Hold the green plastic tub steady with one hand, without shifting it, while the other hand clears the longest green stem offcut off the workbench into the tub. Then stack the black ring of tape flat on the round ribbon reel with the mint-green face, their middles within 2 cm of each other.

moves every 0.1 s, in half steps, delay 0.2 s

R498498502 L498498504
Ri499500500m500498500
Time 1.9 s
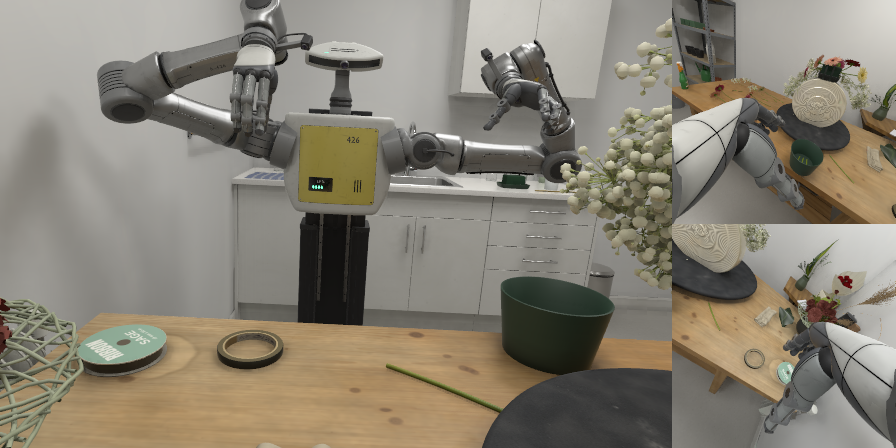C513 R466504449500600500498500400104t509490633i525612635m507613635r489613631e387491494 L594496484454567442427509568104t509510633i525388635m506387635r489387631e658519562

Ri497500500m499479498r500489501 L498498502
Ri494500500m498453484r499455493
Ri493500499m500441458r499436468
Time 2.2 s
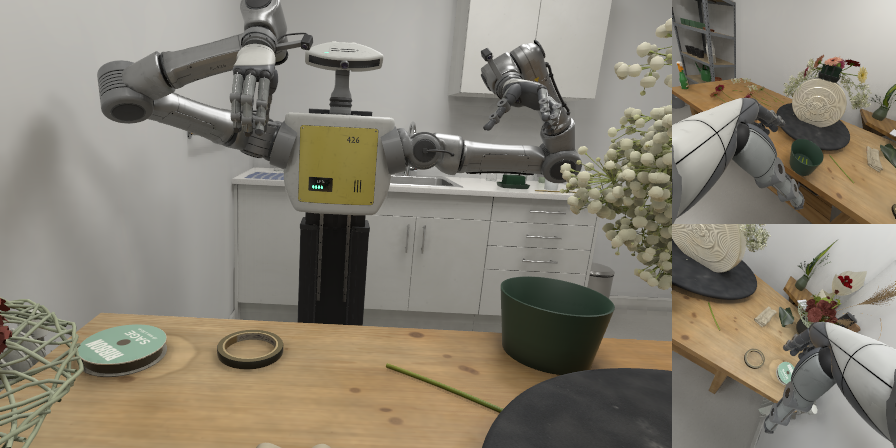C513 R466504449500600500498500400104t509490633i524612635m507611635r489613631e387491493 L594496484454567442427509568104t509510633i525388635m506387635r489387631e658519562

Rm501457453r500445443
Rm502481466r501474448
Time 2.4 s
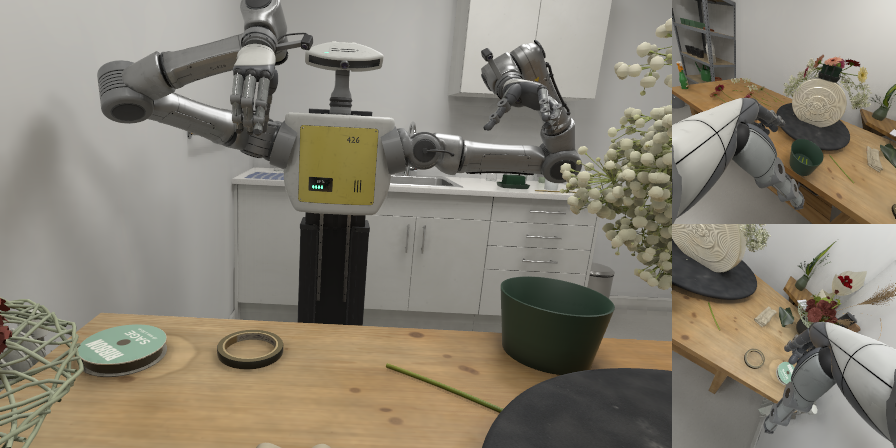C513 R466504449500600500498500400089t509490633i521612635m505578627r488584630e387490493 L594496484454567442427509568104t509510633i525388635m506387635r489387631e658519562

Rr501494475
Rm500498493r501499493
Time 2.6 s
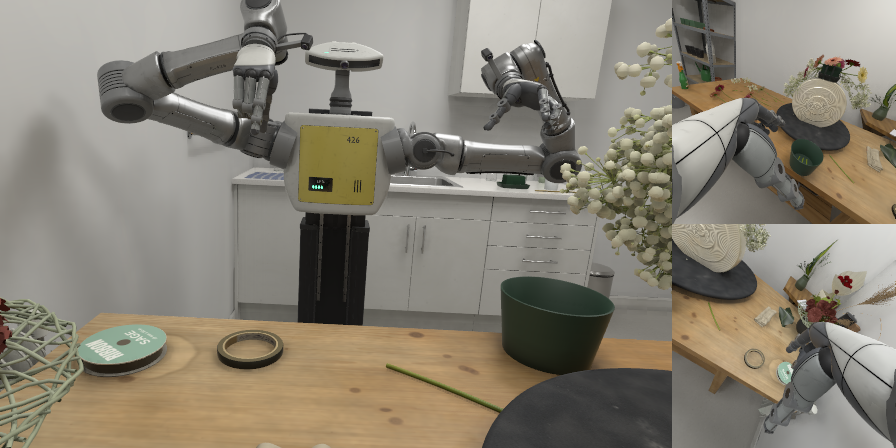C513 R466504449500600500498500400074t509490633i517612634m506549592r488544589e387490493 L594496484454567442427509568104t509510633i525388635m506387635r489387631e658519562

Rm500500495r501500497
Rm500500496
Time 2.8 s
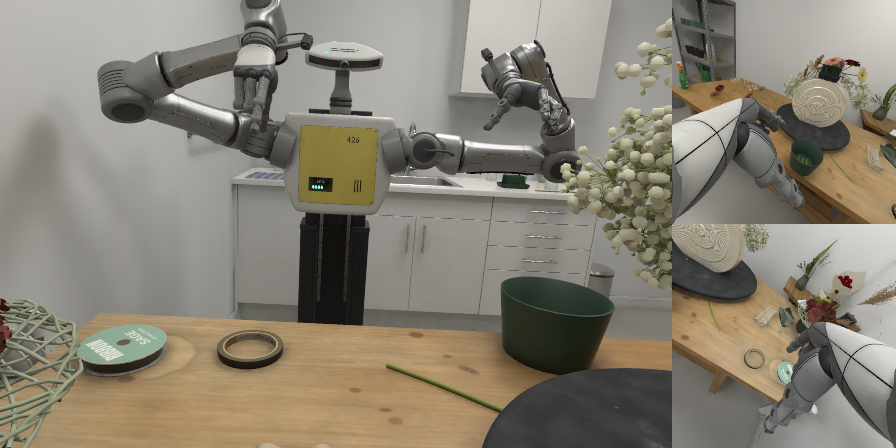C513 R466504449500600500498500400074t509490633i517612634m507547585r489543575e387490493 L594496484454567442427509568104t509510633i525388635m506387635r489387631e658519562

Rr500501498
hold
